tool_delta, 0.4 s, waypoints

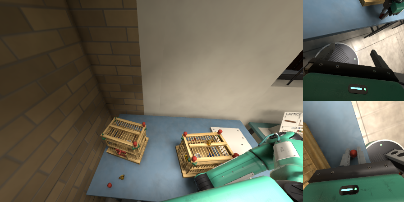R 328 791 89, 39 92 -9, -24 0 -97, 21. L -26 724 -26, 60 69 41, 75 -32 -57, 110. Base. Head -10 40. Camera 812, 0 64 76, 100 0 0

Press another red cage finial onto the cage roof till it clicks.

R502500494500500500479 L500500500 B500500500
